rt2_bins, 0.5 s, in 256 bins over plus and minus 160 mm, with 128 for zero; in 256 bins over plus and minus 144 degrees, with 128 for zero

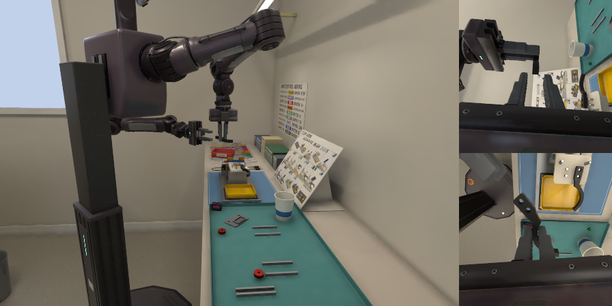R 333 -204 1136, 0 0 -100, 81 -58 0, 9. L 350 -105 1131, 1 -100 0, 0 0 -100, 24. Base. Camera -413 -919 1349, 72 65 -26, 67 -74 2

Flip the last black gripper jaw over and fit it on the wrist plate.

0 143 132 98 128 128 114 241 133 181 133 131 129 131 200 128 128 128
